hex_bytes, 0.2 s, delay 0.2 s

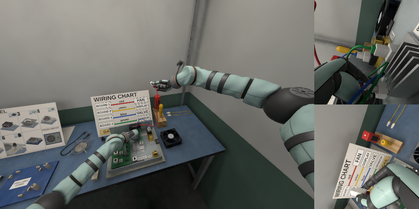R -18 233 522, -97 0 22, 10 90 42, 1, tips 13 28 104, 14 46 106, 6 38 53. L -150 591 488, -4 80 60, -78 35 -51, 0, tips 5 -33 102, 14 -48 106, 6 -38 52. Base. Camera 642, 0 57 82, 100 0 0

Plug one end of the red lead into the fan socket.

802804804800800800FFF8008008008008008008008008008018017EF800800800FFF800800800800800800800800800800800800
